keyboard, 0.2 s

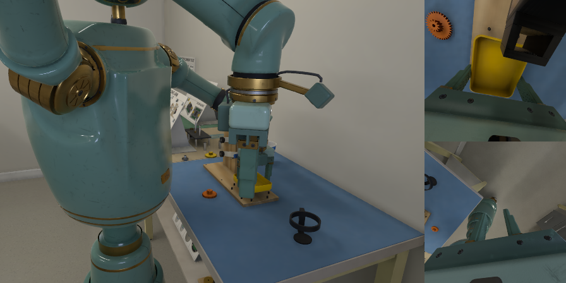R 56 186 399, 0 100 0, -21 0 -98, 36. L 147 431 921, -1 100 1, 92 1 38, 93. Base. Camera 486, 1 30 95, 100 -2 0

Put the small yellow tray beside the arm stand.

L> a2 f9 w5 x8
